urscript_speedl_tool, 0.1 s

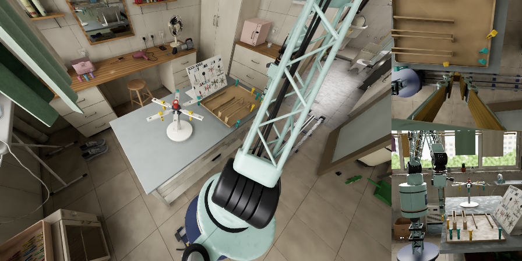R 541 629 835, 0 100 0, 83 0 56, 19. Base. Camera 1643, 0 79 61, 100 0 0

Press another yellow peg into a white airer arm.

speedl(in_tool([0.008, -0.055, -0.030, 0.02, -0.02, 0.04]), a=5)
rq_move(255)
set_base([0.000, 0.000, 0.00])
